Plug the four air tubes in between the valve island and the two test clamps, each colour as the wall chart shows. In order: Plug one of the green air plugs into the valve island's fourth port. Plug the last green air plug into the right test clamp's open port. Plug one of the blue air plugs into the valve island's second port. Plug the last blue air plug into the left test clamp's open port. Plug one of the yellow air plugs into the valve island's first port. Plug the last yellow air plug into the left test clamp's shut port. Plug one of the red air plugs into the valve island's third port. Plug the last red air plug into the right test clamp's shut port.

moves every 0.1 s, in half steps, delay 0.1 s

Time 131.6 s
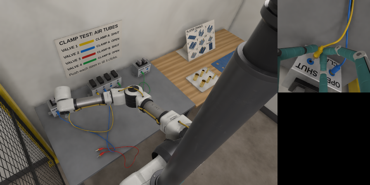C551 R404759407481595523423500436006t500480698i504501699m496501700e509686391

R500500500512504510500
R500502500512504510500
R499500502
R496500502
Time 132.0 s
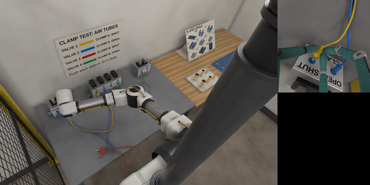C551 R404760408477593529422500438006t500480698i504502699m496501700e512688392

R496502502
R495502504
R494504506
R494502506
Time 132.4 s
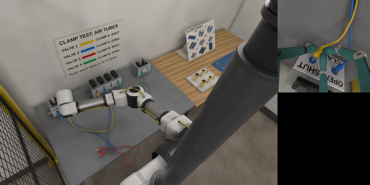C551 R403760409477593529422500438006t500480698i504502699m496501700e511688391

R495500504
R496496502
R496496502
R497496501
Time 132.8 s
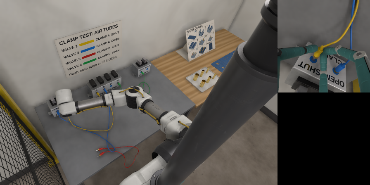C551 R402761410477593529422500438006t500480698i504502699m496501700e511688391

hold
hold
R497496501t500512497i482490492m519490491
R496496502t500514496i480489490m521488489
R494498506i479489490m522488489
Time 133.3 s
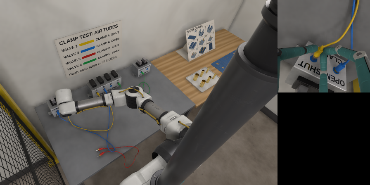C551 R402760410477593529422500438006t500480698i504502699m496501700e510688391

R493498507
hold
hold
hold
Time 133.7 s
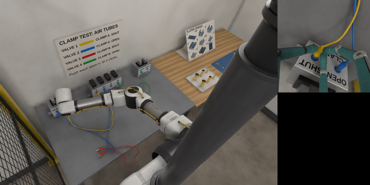C551 R401760411477593529422500438006t500480698i504501699m497501700e509688390

Rt500493500i503503501m496503500
Rt500494500
Rt500494500
Rt500495500
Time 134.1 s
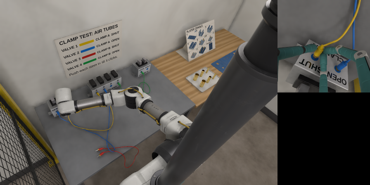C551 R401760412477593529422500438013t500476698i506503700m494503700e509688390

Rt500497501
R499498497501500498500
R499498497
hold
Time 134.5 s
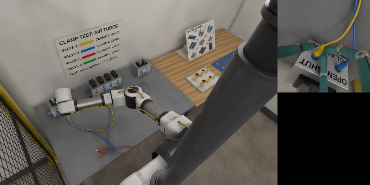C551 R401760412477593529422500438017t500471699i507504700m493504700e509688390

hold
hold
R504496493497486498500t500504501i495497500m505497500
R507496490492474495500
